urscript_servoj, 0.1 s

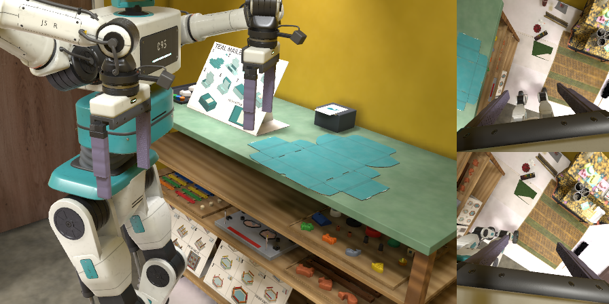R joints 21 126 -18 124 122 -78 18, 288 -419 281, 0 0 -100, 0 -100 0, 128. L joints 105 -1 -80 73 -79 103 -103, 435 -64 313, 0 0 -100, 0 -100 0, 128. Torso joints 375. Base. Camera 770 -1178 722, -31 86 -40, 93 36 4
servoj([0.3747, 2.2025, -0.3104, 2.1694, 2.1327, -1.3564, 0.3185]) # right
rq_move(0) # right
servoj([1.8241, -0.0204, -1.4024, 1.2738, -1.3734, 1.7957, -1.8042]) # left
rq_move(0) # left
set_torso([0.375])
set_base([0.000, 0.000, 0.0000])

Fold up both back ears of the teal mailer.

servoj([0.3663, 2.2008, -0.3046, 2.1654, 2.1327, -1.3579, 0.3189]) # right
servoj([1.8226, -0.0211, -1.4032, 1.2662, -1.3731, 1.7969, -1.8106]) # left
set_base([0.049, 0.000, 0.0003])
